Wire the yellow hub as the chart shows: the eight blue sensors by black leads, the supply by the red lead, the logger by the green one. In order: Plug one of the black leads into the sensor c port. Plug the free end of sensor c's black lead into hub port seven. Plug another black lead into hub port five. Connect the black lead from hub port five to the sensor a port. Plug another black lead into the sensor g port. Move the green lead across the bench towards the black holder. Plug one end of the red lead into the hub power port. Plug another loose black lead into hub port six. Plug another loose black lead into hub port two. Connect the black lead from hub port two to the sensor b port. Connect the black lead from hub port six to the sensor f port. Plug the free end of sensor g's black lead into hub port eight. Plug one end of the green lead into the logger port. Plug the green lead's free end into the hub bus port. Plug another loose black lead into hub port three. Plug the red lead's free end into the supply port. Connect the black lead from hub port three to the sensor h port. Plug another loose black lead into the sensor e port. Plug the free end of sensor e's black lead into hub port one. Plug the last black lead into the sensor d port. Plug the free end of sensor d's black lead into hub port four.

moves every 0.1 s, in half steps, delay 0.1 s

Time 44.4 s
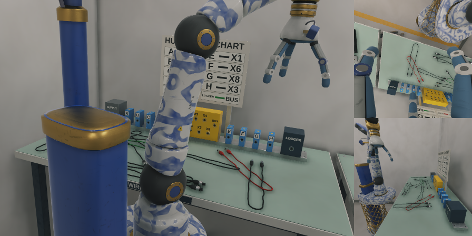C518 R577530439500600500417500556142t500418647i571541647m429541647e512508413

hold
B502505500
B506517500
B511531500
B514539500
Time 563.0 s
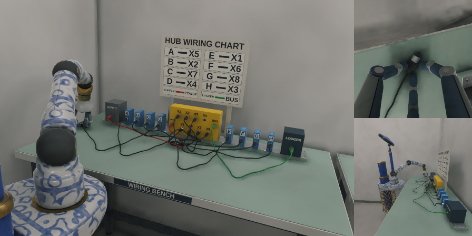C518 R389631613487597521589503545023t500481647i518511647m485510646e404552521

R500510502494500509500t500506500i495497500m502498501
R500510502495500507500t500506499i495497499m502498501
R500512502495500507500t500502499i498499499m498500501
Rt500509496i490494495m506496498
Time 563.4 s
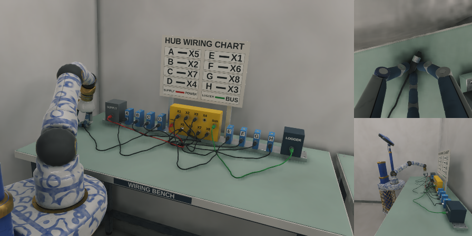C518 R389632613482597518589508545015t500484648i515509647m489508645e406554523

Rt500515493i483490490m513492493
R498510500t500519490i479487487m517489490
hold
Ri485488489
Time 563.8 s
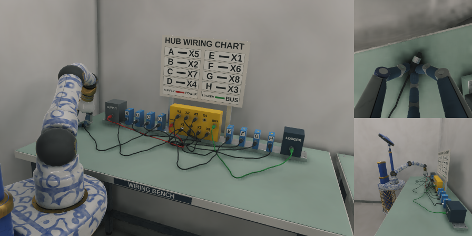C518 R389632613480597517589510545008t500485647i508509644m494507643e407555523

R500506500
R500502500
R500494500
R500480500
R500466500t500515492i489489492m509491493
R502454500t500513494i492491494m506493495
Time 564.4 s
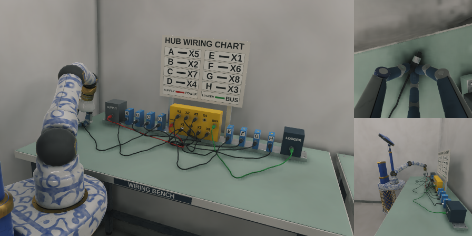C518 R389630613481597517589510545008t500485647i507509644m494507643e407554523

R502448502
R502452500
R500464500
R500478500
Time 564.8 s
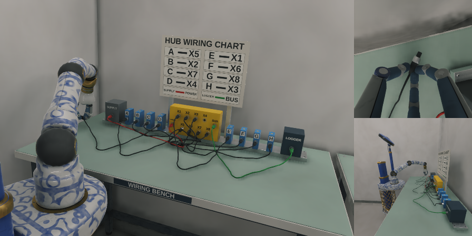C518 R389620613481597517589510545008t500485647i507509644m494507643e408552522

hold
hold
hold
R509488496500502498500
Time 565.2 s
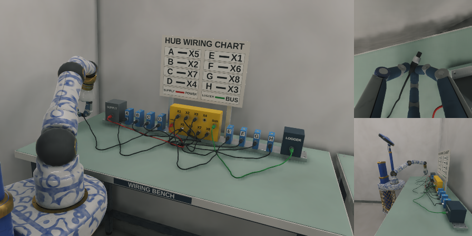C518 R389618613481597517589510545008t500485647i507509644m494507643e408552522

R521476492500506498500
R536460487500510498500
R552452483500512498500
R572444473501516496500
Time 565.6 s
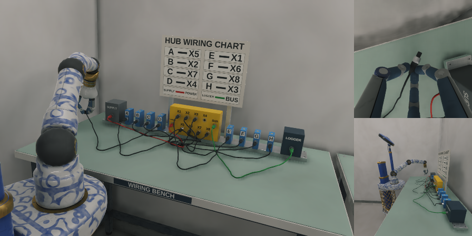C518 R394613611483597518591509540008t500485647i507509644m494507643e409548520

R591442465501518496500
R605446461501520496500t500514493i491490494m507492495e522442455
R607456460501522496500t500516492i489489492m509491493
R610464458501522494500t500517491i487488491m511490492
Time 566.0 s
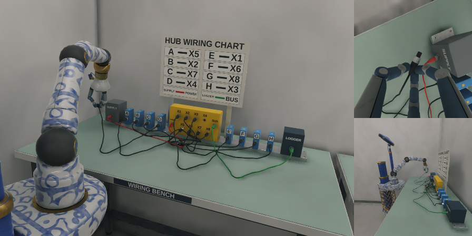C518 R414601604487597521596507527008t500485647i507509644m494507643e414536512

R612470457501520496500t500518491i486487490
R612476457501520496500
R612480457501522496500m512490492
R612486457501522496500t500516492i488488491m510491493
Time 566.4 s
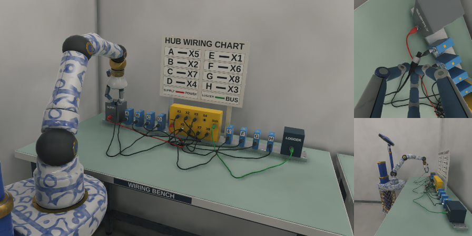C518 R438596595494597525599504512007t500485647i507509645m494507643e420527503

R614488457501522496500t500513494i492490494m506493496
R616490457503522495500
R612494457504520497500
R614496455504520497500t500514493
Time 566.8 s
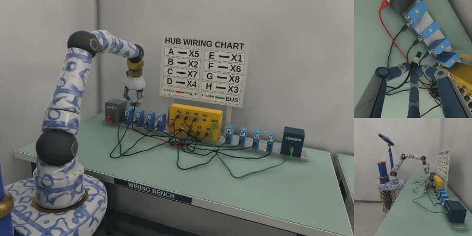C518 R462593586500596527600501496008t500485647i507509645m494507644e426523497

R616498455504520497500i491490494
R616500457504522497500
R616502457506522497500
R615504459506520497500
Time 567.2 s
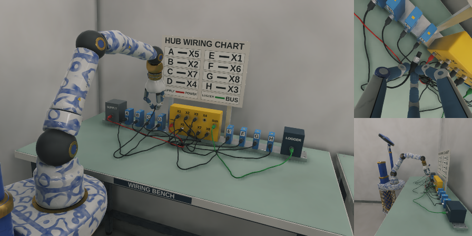C518 R489593576506595530598501479008t500485647i507509645m494507644e436523494

R616506459506522497500
R617510461506522499500
R617514463506520499500
R618522465508520497500
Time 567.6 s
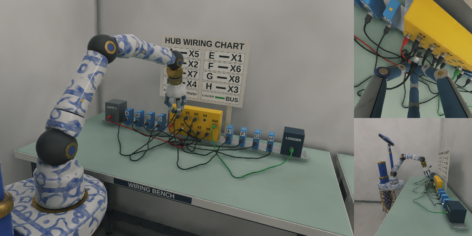C518 R514595568511594533594501465008t500485647i507509645m494507644e446526495

R612530470506518497500t500515493i490490493m508492494
R592534481504510499500t500517492i488489491m510491493
R570538493t500518491i486488490m512490492
R541536501t500519490i486487489m513489491
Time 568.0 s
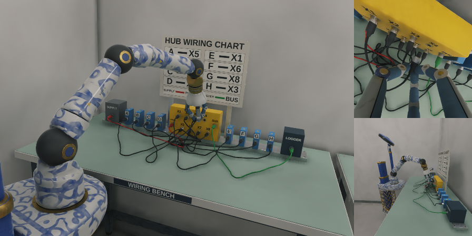C518 R532601564514593534591502458008t500485647i507509645m494507644e456532496

R519528505
R507514505t500514493i491490493m507492495
hold
R500500500
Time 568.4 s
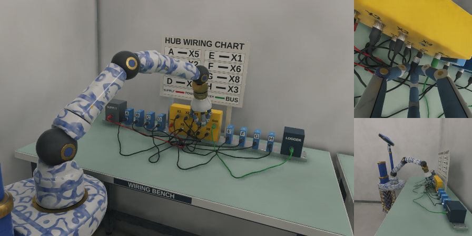C518 R536606564515593534591501458007t500485647i507509645m494507644e461537498

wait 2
R500500500
R501498506494500501500
R504494513485500505500
R505494517483500507500
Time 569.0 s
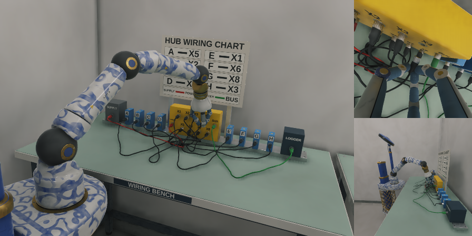C518 R537606565515593533591501458007t500485647i507509645m494507644e461538499

R507498515491500504500t500515493i490489493m508492494
R506500509t500514493i491490493m507492494
R503500508
R503498506
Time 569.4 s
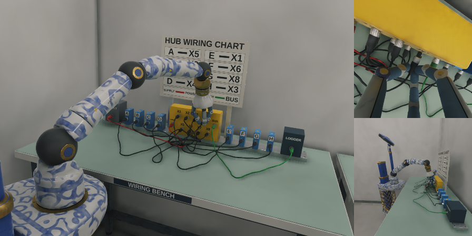C518 R537605568512596525591500458007t500485647i507509645m494507644e465546503

R503498506
hold
R501500506t500515492i490489492m508492494
Rt500517491i488488491m510491492
